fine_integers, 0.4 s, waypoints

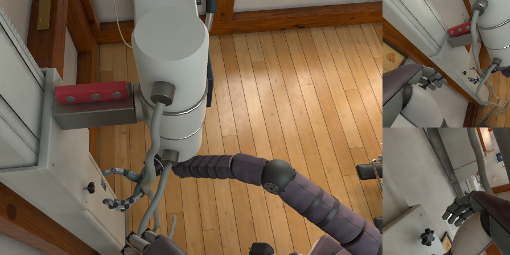R 793 139 1034, 57 71 41, -68 69 -24, 68, tips 15 0 140, 21 84 141, 4 84 141, -12 84 136, -27 87 120. L 440 215 1462, 0 0 -100, -100 0 0, 114, tips 15 24 137, 21 -109 141, 4 -109 140, -13 -110 136, -28 -111 118. Camera 377 258 2114, 28 -36 -89, -78 -63 1
79350,13901,103412,-6325,9722,5527,6834,1471,27,13964,2116,8366,14053,407,8356,14073,-1240,8443,13616,-2739,8654,12047,44031,21545,146185,22200,-22195,-19,11420,1505,2440,13740,2105,-10924,14063,401,-10934,14050,-1254,-11001,13594,-2807,-11109,11814

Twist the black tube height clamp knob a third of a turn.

82178,16703,104261,-6351,9734,5541,6821,1458,-4,13966,2085,8355,14111,412,8389,14085,-1246,8463,13619,-2732,8636,12102,44061,21556,146179,22207,-22203,-14,11420,1505,2440,13740,2105,-10924,14062,401,-10934,14050,-1254,-11001,13594,-2807,-11109,11814
